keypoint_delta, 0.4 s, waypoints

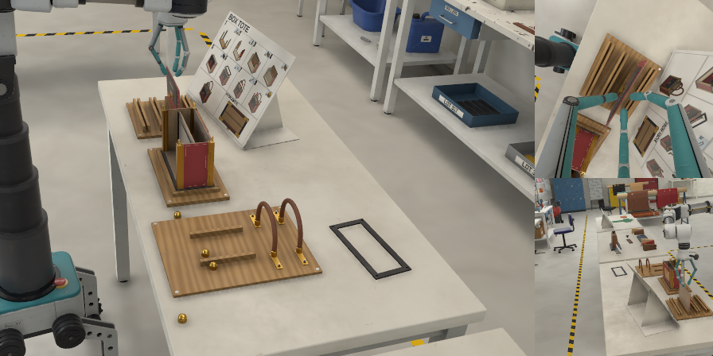R -222 759 1789, 0 100 0, 95 0 32, 28, tips 0 -21 200, 17 10 199, -18 10 199. Base. Camera 909, 4 53 85, 100 -8 0

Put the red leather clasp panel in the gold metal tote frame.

R499536500505499503497499500t500500500i500499500m500500500 B500500500
